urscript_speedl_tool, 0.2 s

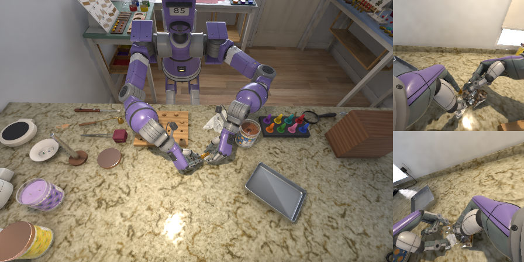R 35 647 320, 77 56 31, 13 34 -93, 0, tips 15 40 125, 16 52 126, 6 45 63, -10 43 55. L 72 655 341, -61 79 -9, -14 1 99, 13, tips 15 -27 124, 15 -67 126, 6 -44 73, -10 -40 66. Base. Camera 694, 3 82 58, 100 -4 0

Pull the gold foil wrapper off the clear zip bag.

speedl(in_tool([0.000, 0.000, 0.000, 0.00, 0.00, 0.00]), a=5) # right
rq_move(254) # right
set_thumb([0.000, 0.000, 0.000]) # right
set_index([0.000, 0.000, 0.000]) # right
set_middle([0.000, 0.000, 0.000]) # right
set_ring([0.000, 0.000, 0.000]) # right
speedl(in_tool([0.001, 0.000, -0.002, 0.00, 0.00, 0.00]), a=5) # left
rq_move(219) # left
set_thumb([0.000, 0.000, 0.000]) # left
set_index([0.000, 0.000, 0.000]) # left
set_middle([0.000, 0.001, 0.006]) # left
set_ring([0.000, 0.000, 0.000]) # left
set_base([0.000, 0.000, 0.00])
